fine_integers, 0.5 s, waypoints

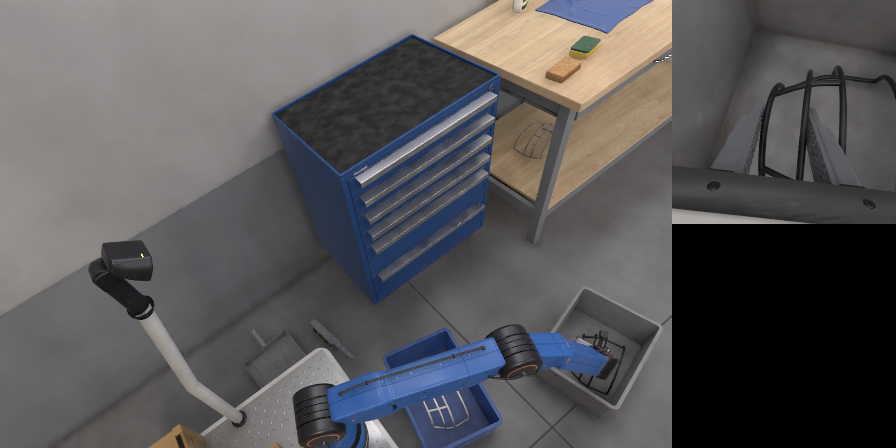R 1262 -327 102, 51 33 -80, 35 -92 -16, 44. Camera 336 -514 1855, 23 61 -76, 81 -55 -20
126195,-32664,10191,-27212,-4220,-8500,4401

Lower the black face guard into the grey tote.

126179,-32596,9734,-27209,-4212,-8486,6646
